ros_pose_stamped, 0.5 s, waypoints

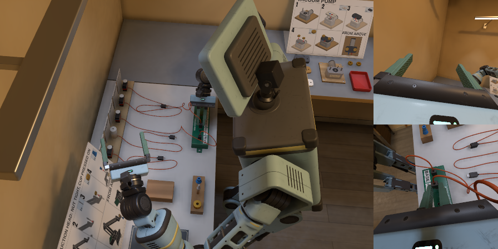R 257 -248 77, 1 70 -71, 100 0 0, 15. L 503 145 467, 31 -89 34, -94 -35 -6, 110. Base. Camera 291 833 1462, 2 -61 -79, -100 -7 3
right_pose: {position: {x: 0.2570, y: -0.2481, z: 0.0769}, orientation: {x: -0.655, y: -0.653, z: -0.271, w: 0.267}}
right_gripper: {position: 0.0149}
left_pose: {position: {x: 0.5032, y: 0.1450, z: 0.4675}, orientation: {x: 0.456, y: -0.348, z: 0.683, w: 0.453}}
left_gripper: {position: 0.1100}
base: {forward: 0.0000, left: 0.0000, turn_left: 0.000}

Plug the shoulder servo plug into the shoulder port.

right_pose: {position: {x: 0.2571, y: -0.2458, z: 0.0560}, orientation: {x: -0.657, y: -0.652, z: -0.267, w: 0.269}}
right_gripper: {position: 0.0000}
left_pose: {position: {x: 0.5034, y: 0.1450, z: 0.4677}, orientation: {x: 0.456, y: -0.347, z: 0.683, w: 0.453}}
base: {forward: -0.0001, left: 0.0000, turn_left: 0.000}
